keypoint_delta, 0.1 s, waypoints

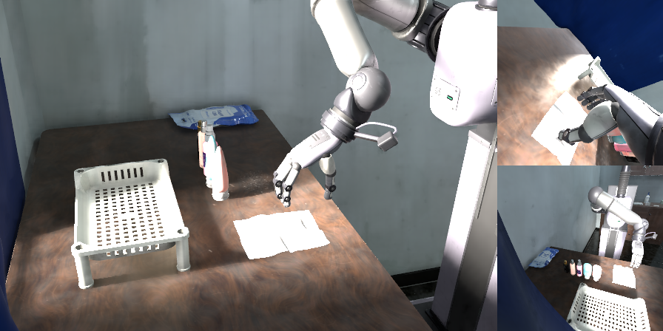R 99 447 742, 0 100 0, -97 0 -25, 61, tips 13 3 104, 18 76 105, 4 77 105, -11 76 102. Camera 1325, 0 46 89, 100 0 0

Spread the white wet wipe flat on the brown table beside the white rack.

R514455516511499503491500498t500493500i500507500m500506500r500507500
